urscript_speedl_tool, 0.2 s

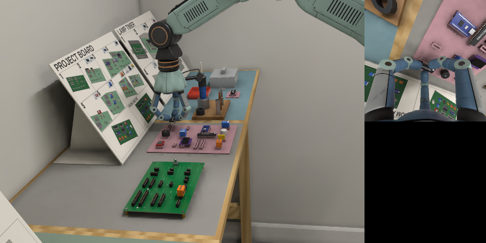R -63 470 1259, 0 100 0, -22 0 -98, 16, tips 0 -15 132, 15 7 133, -15 7 133. Camera 1354, -3 36 93, 100 8 0

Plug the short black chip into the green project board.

speedl(in_tool([0.000, 0.000, -0.016, 0.00, 0.00, 0.00]), a=5)
rq_move(253)
set_thumb([0.000, 0.000, 0.000])
set_index([0.000, 0.000, 0.000])
set_middle([0.000, 0.000, 0.000])
